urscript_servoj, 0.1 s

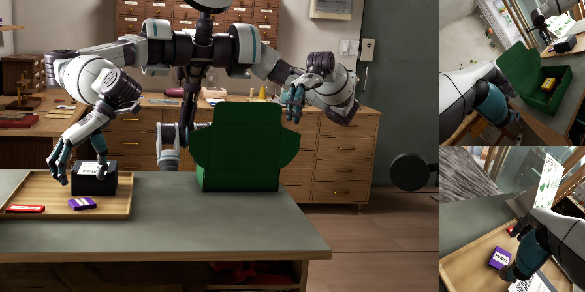R joints 107 48 -80 74 46 -94 96, 884 -496 951, 0 0 -100, 30 -95 0, 77, tips 22 9 153, 30 106 154, 5 107 154. L joints 63 54 -23 125 68 -64 7, 675 186 1065, 26 -23 -94, -70 62 -34, 30, tips 21 -33 153, 30 -83 155, 6 -84 154. Torso joints 435. Base. Camera 2173 -510 1361, -93 27 -24, 27 96 6
servoj([1.8684, 0.8410, -1.4013, 1.2829, 0.8065, -1.6457, 1.6726]) # right
rq_move(91) # right
set_thumb([0.022, 0.009, 0.153]) # right
set_index([0.030, 0.106, 0.154]) # right
set_middle([0.005, 0.107, 0.154]) # right
servoj([1.1047, 0.9445, -0.3966, 2.1803, 1.1832, -1.1134, 0.1238]) # left
rq_move(191) # left
set_thumb([0.021, -0.033, 0.153]) # left
set_index([0.030, -0.083, 0.155]) # left
set_middle([0.006, -0.084, 0.154]) # left
set_torso([0.435])
set_base([0.000, 0.000, 0.0000])

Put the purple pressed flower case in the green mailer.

servoj([1.8317, 0.8335, -1.4200, 1.2644, 0.7924, -1.5961, 1.6997]) # right
set_thumb([0.021, 0.010, 0.153]) # right
servoj([1.1033, 0.9446, -0.3965, 2.1798, 1.1836, -1.1123, 0.1231]) # left
set_base([0.000, 0.000, -0.0001])
